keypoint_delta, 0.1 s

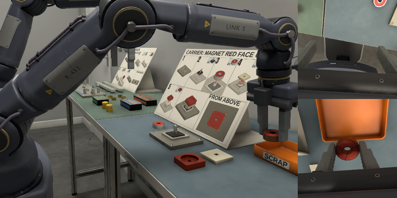R 290 195 569, 13 99 6, 45 0 -89, 41. L -91 61 887, 0 100 0, 55 0 -84, 110. Camera 275, 0 20 98, 100 -1 0

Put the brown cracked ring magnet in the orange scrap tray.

R524504506505499496500499506 L500500500
